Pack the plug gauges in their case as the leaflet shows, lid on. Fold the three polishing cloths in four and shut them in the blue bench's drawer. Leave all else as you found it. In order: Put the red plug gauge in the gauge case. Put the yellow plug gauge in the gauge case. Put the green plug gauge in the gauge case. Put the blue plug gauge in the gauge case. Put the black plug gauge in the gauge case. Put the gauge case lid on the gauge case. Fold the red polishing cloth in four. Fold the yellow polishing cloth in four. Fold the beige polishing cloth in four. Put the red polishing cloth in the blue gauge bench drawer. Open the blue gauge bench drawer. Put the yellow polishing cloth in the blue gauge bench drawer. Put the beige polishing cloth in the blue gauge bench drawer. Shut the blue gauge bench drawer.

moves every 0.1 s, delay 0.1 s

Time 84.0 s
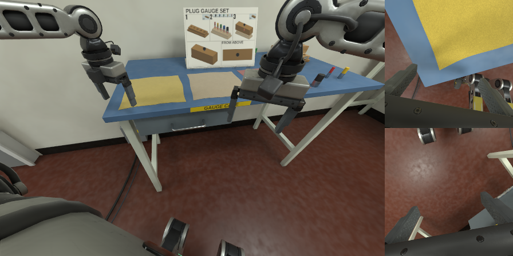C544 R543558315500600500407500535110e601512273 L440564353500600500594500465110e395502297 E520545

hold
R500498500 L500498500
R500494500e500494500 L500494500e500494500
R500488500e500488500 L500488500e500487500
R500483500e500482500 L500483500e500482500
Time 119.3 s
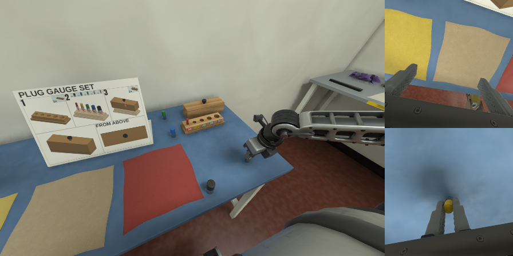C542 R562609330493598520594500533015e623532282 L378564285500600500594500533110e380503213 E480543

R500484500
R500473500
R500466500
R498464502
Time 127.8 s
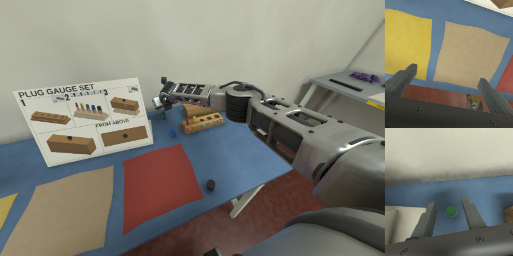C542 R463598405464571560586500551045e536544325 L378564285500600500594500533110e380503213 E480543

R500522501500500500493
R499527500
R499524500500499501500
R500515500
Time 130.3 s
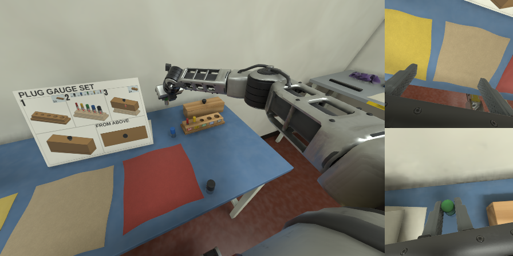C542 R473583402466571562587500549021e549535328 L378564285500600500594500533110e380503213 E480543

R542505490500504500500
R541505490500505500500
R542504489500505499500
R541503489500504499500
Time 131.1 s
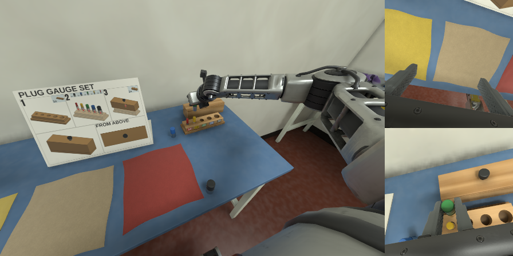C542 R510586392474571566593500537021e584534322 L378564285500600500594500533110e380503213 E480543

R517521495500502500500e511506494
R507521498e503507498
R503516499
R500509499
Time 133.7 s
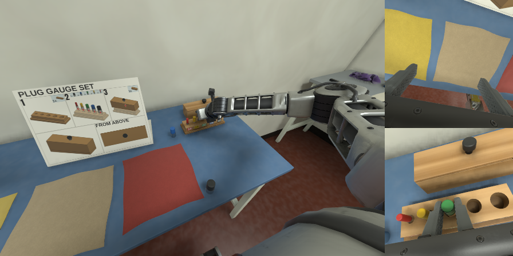C542 R517604390475571566594500535021e589541319 L378564285500600500594500533110e380503213 E480543

R500504500
R500504500
R500503500
hold
hold
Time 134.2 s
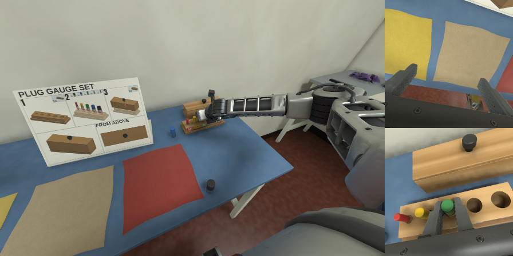C542 R517605390475571566594500535021e589542319 L378564285500600500594500533110e380503213 E480543

R500500500
hold
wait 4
R500501500500500500515
R500501500500500500508
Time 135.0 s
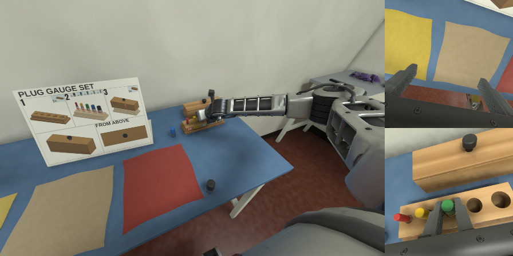C542 R517605390475571566594500535021e589542319 L378564285500600500594500533110e380503213 E480543

R500500500
hold
hold
hold
R500493499
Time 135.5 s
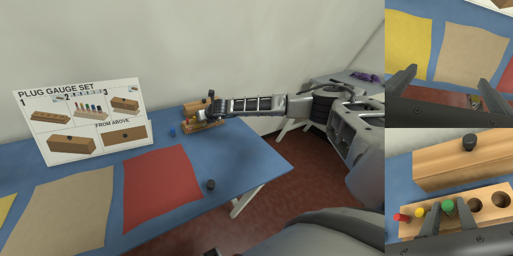C542 R517605390475571566594500535029e589542319 L378564285500600500594500533110e380503213 E480543

R501486497
R501476496
R500470495499500500505
R494474492497500498500
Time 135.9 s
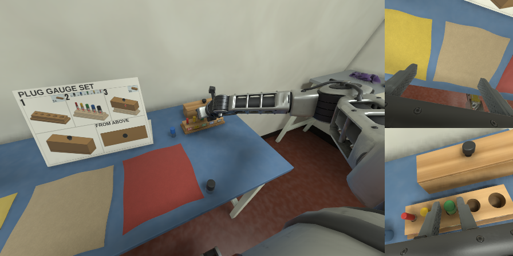C542 R517599389475571566594500535029e591539318 L378564285500600500594500533110e380503213 E480543

R486481488494500497506
R475491484491499497500e480489511
R467499482489499496510
R465501482488499495500
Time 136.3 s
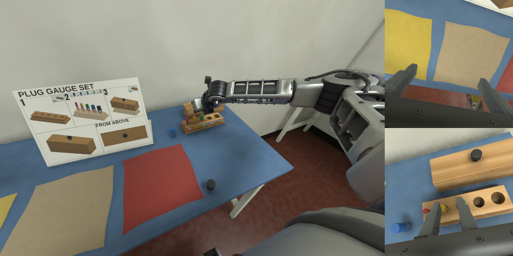C542 R511591384477577560593500536036e588534321 L378564285500600500594500533110e380503213 E480543

R465500482488499495504
R465499483488499495500
R466500483488499495504
R466501481488499495500
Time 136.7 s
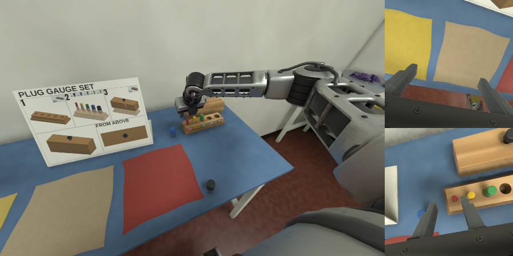C542 R495591376483588544593500537043e572533327 L378564285500600500594500533110e380503213 E480543

R468502481488499495500
R477510487491500496500
R487519493496500498500
R495520497
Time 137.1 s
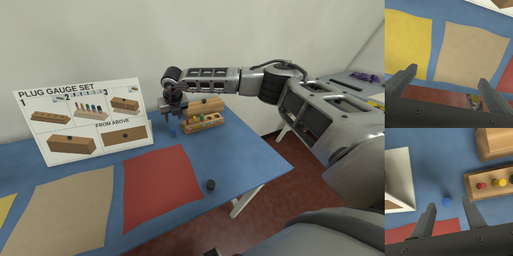C542 R482593369489595528592500538047e556533329 L378564285500600500594500533110e380503213 E480543

R499514499
R500508500
R500503501499500500500
hold
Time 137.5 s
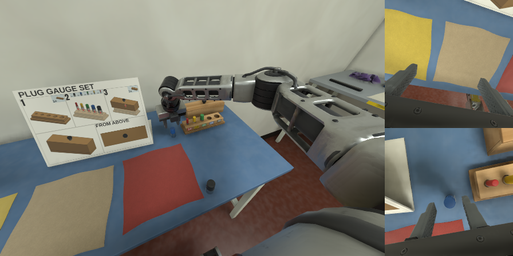C542 R481599368489596527592500538047e554536329 L378564285500600500594500533110e380503213 E480543

hold
R500509499501500501503
R499519499501500501495
R500523500e498508499
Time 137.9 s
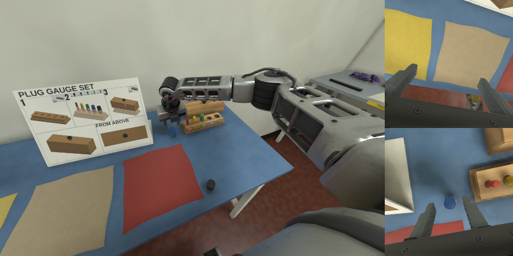C542 R481601368489596527592500538050e553537329 L378564285500600500594500533110e380503213 E480543

R500521501
R499513500
hold
hold
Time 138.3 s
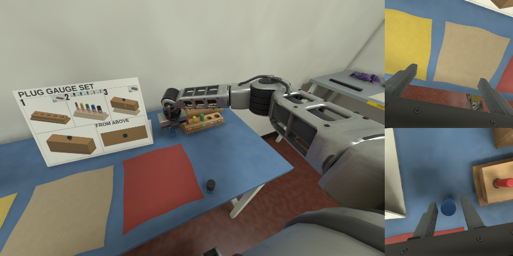C542 R480609368489596527592500538042e552540328 L378564285500600500594500533110e380503213 E480543

hold
R500499500500500500460
R500500500500500500460
R500500500500500500472
hold
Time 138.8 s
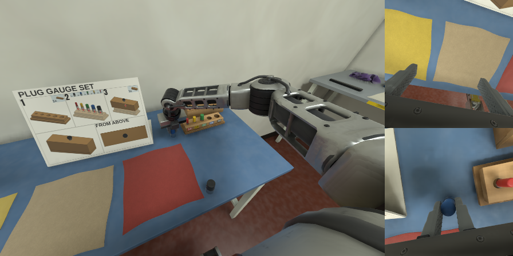C542 R480609368489596527592500538023e552540328 L378564285500600500594500533110e380503213 E480543

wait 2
R500493500
R501485500
R500475500
R500468500
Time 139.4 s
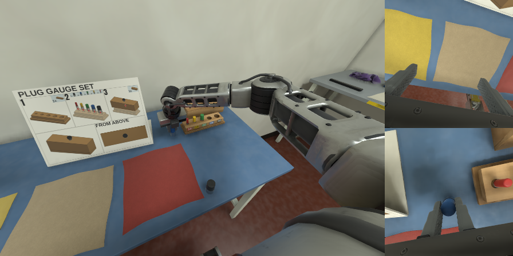C542 R480606368488596527592500538023e553539328 L378564285500600500594500533110e380503213 E480543

R501462501
R503462502
R509469505
R516477508
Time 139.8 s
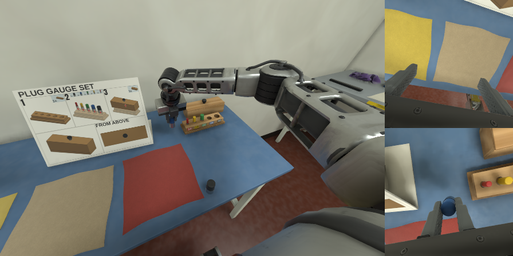C542 R481591368488596527592500538023e555532329 L378564285500600500594500533110e380503213 E480543

R526487513500501500500
R532494516
R536498517
R537499517500501500500
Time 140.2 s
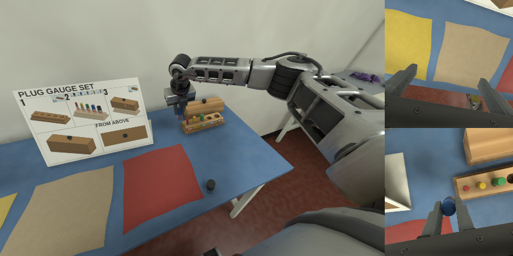C542 R492584373489596527593500538023e563529328 L378564285500600500594500533110e380503213 E480543

R538500518
R537501518
R538501517
R537501517501501500500e519497494
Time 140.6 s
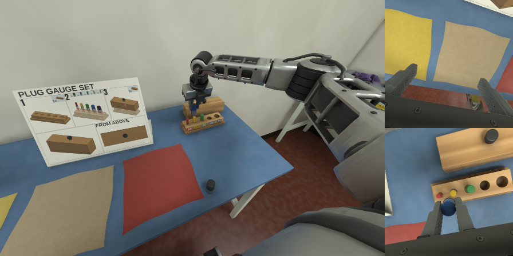C542 R508584381489596527593500537023e574530326 L378564285500600500594500533110e380503213 E480543

R534503521
R530507523
R521517518
R512523511
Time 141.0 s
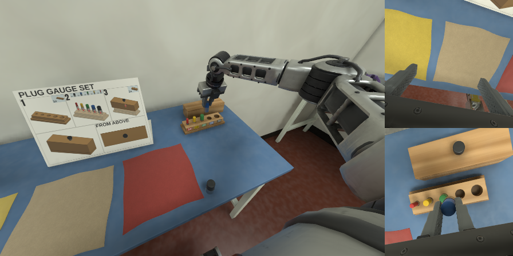C542 R524586390489595528593500536023e581530324 L378564285500600500594500533110e380503213 E480543

R505521505
R502516501
R500508499
R500502499
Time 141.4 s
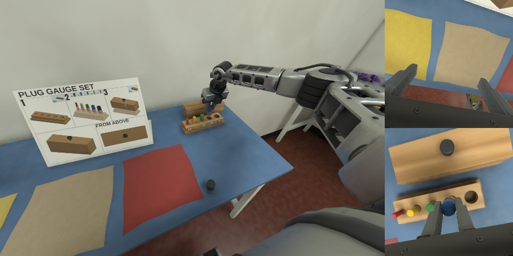C542 R527595393489595528593500536023e581534324 L378564285500600500594500533110e380503213 E480543

hold
hold
R500500500
R501501500499500500500
R502503499
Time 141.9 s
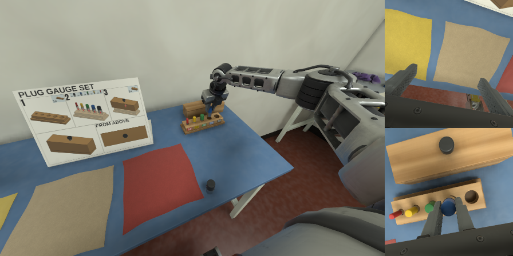C542 R527596393489595528593500536023e581534324 L378564285500600500594500533110e380503213 E480543

R502503499
R502504499
R501504500
R500504501
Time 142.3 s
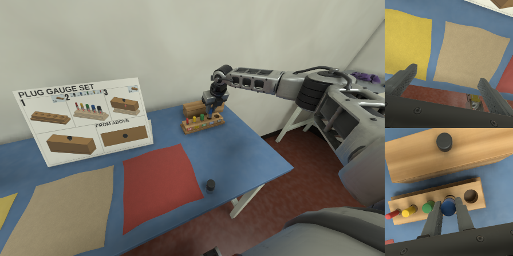C542 R528598392489596527593501536023e581535324 L378564285500600500594500533110e380503213 E480543

R500504500
R500504499
R500504499
R500504500
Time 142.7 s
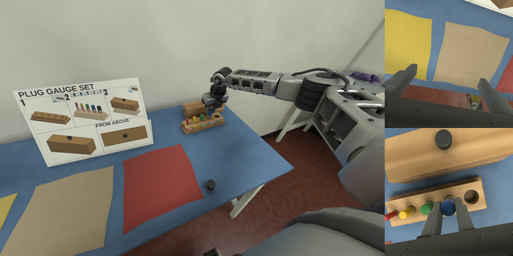C542 R528600392489596527593500536023e581536324 L378564285500600500594500533110e380503213 E480543

R500504500
R501504500
R500504500
R500504500500500499500
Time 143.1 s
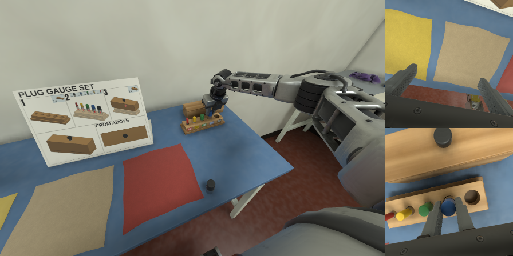C542 R528602392489596527593501536023e581537324 L378564285500600500594500533110e380503213 E480543

R501505500
R501505500
R501504500
R500504500
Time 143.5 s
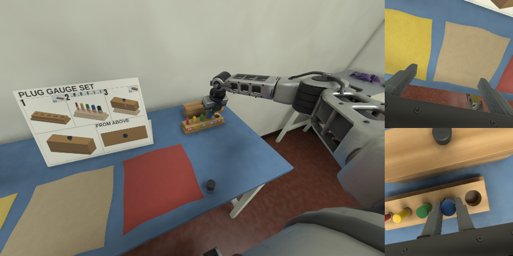C542 R528604392489596527593500536023e580538324 L378564285500600500594500533110e380503213 E480543

R500505500
R500504500
R500500500
hold
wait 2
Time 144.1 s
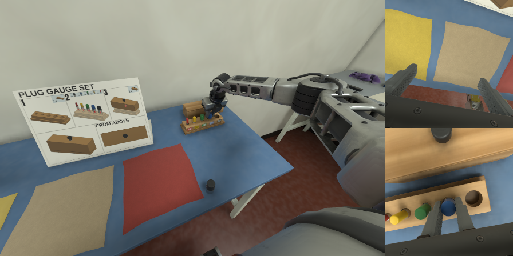C542 R528605392489596527593500536023e580539324 L378564285500600500594500533110e380503213 E480543

hold
hold
R500500500500500500514
R501500500500500500509
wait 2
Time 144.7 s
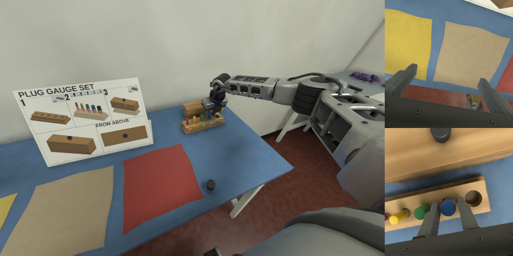C542 R528605392490596527593500536032e580539324 L378564285500600500594500533110e380503213 E480543

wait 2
R499493499
R498485499
R498475498
R498469496499500500505
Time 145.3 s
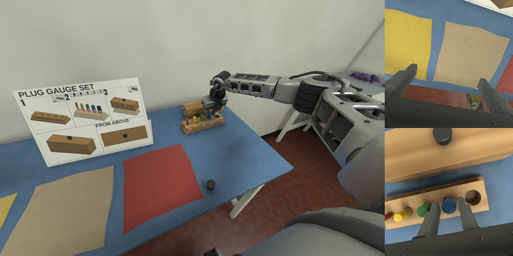C542 R528603392489596527593500536032e580537324 L378564285500600500594500533110e380503213 E480543

R498473487
R498484476498499499500
R497493467497499498500
R495499460496499498500
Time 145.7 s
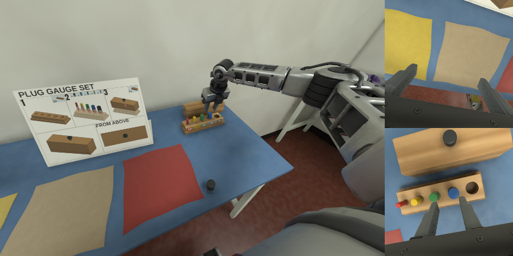C542 R527591386490596526593500537037e584533322 L378564285500600500594500533110e380503213 E480543

R495502457496499499500
R495503456496499499504
R495503456496499498500
R496503457496499498500
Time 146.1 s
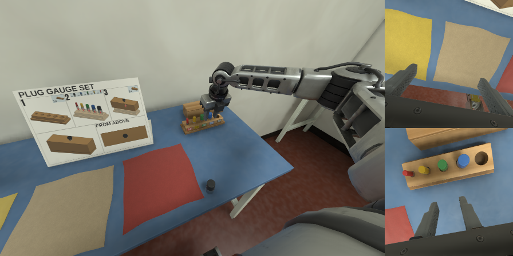C542 R524591368491597521592500538041e591532319 L378564285500600500594500533110e380503213 E480543

R496503456496499499500e507497496
R496503455496499499505
R495502455496499498500
R495501456496499498500
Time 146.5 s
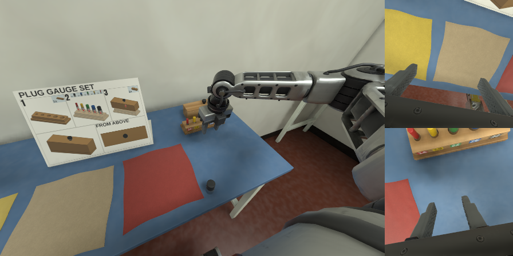C542 R522592348493598516592500540046e594531317 L378564285500600500594500533110e380503213 E480543

R495501457496499499500
R496502458496499499505
R495502458496499498500
R495502457496499498500e492500505
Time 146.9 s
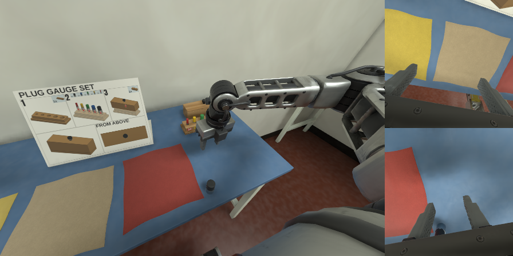C542 R520593329495599511591500541051e594532317 L378564285500600500594500533110e380503213 E480543

R495502457496499498500e490498507
R496503458496499498503
R499510465497499499500
R502516472
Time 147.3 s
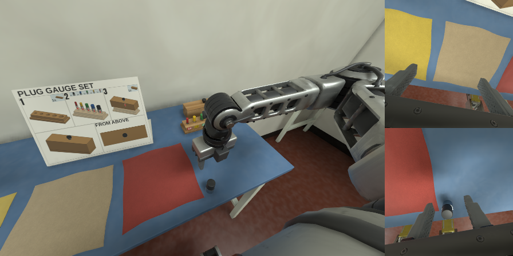C542 R518593310498600505591499542054e589531320 L378563284500600500594500533110e380502213 E480543

R504517480
R503512488499500500500
R502507494
hold
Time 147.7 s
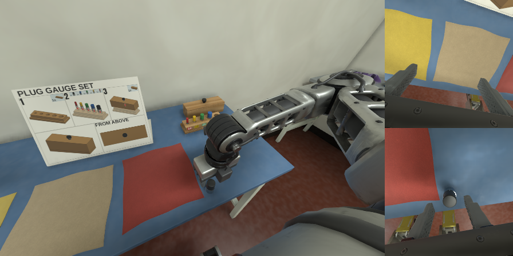C542 R519599301498600504591500543054e588535321 L378563285500600500594500533110e380502213 E480543

hold
hold
R500508501500500500496
R501517502500500500492
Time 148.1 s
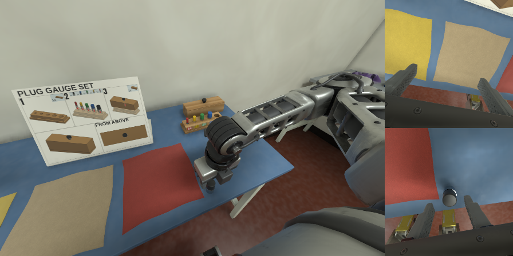C542 R519600300498600503590500543054e588536321 L378563285500600500594500533110e380502213 E480543

R502520501
R501518500
R500511500
hold
